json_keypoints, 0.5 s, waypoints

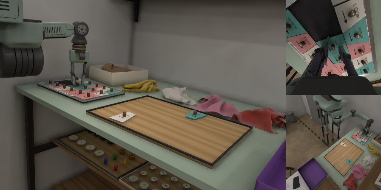R 556 363 46, 0 0 -100, 98 -19 0, 32. Base. Camera 97 -746 319, 60 76 -26, 80 -60 9
{"arm": {"points": [556.5, 363.1, 166.4, 530.6, 368.0, 46.5, 581.3, 358.0, 46.3]}, "base": [0.0, 0.0, 0.000]}

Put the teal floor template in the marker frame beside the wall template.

{"arm": {"points": [591.2, 291.7, 200.3, 565.2, 296.6, 80.5, 615.9, 286.5, 80.2]}}
